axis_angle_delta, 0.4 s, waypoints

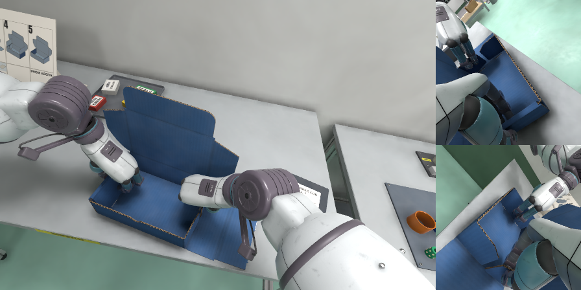R 724 -98 57, 36 7 -93, -19 98 0, 0, tips 20 46 153, 27 63 155, 5 65 154. L 658 130 46, 8 29 -95, -19 94 27, 16, tips 21 -40 152, 30 -77 154, 6 -77 153. Base. Camera 454 -208 599, 63 23 -74, 46 -88 13

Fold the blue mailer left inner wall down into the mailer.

right position: 0.1 0.0 -0.1; rotation: -0.83 0.55 -0.10 0.1; gripper: 0.0; thumb: 0.4 2.5 -0.9; index: 0.2 -1.8 -0.8; middle: 0.1 -0.6 -0.3
left position: 0.0 -0.1 -0.2; rotation: 0.73 0.60 -0.33 0.3; gripper: 0.0; thumb: 0.2 -2.7 -0.9; index: -0.1 2.0 -0.7; middle: 0.0 0.8 -0.2
base: 0.0 0.0 0.0
